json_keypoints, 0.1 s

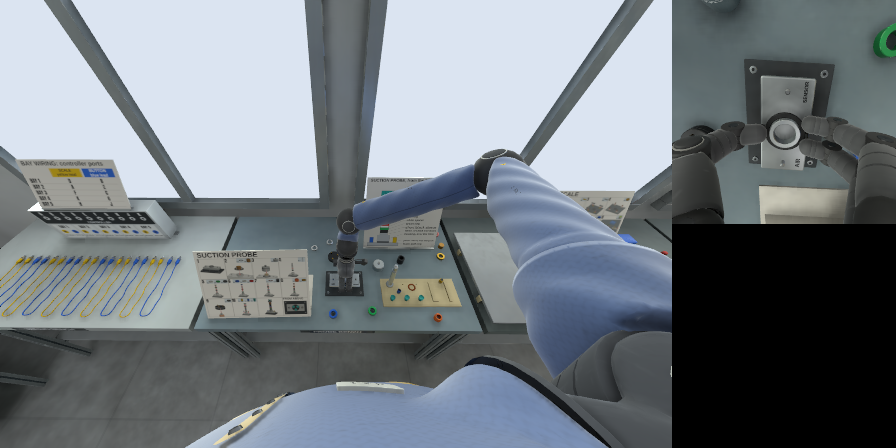R 600 -128 42, 3 1 -100, -99 17 -3, 39, tips 0 -32 159, 15 30 160, -15 30 160. Base. Head -9 48. Camera 135 -18 945, 66 -10 -75, -16 -99 0
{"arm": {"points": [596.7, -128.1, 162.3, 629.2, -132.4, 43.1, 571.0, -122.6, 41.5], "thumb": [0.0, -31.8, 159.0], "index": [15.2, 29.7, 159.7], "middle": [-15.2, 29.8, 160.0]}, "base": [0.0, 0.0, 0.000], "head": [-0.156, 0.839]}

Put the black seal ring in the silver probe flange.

{"arm": {"points": [596.8, -128.2, 161.6, 621.8, -131.2, 42.3, 578.5, -123.9, 41.1], "thumb": [0.0, -26.3, 156.9], "index": [15.2, 25.2, 158.3], "middle": [-15.2, 26.3, 158.8]}}
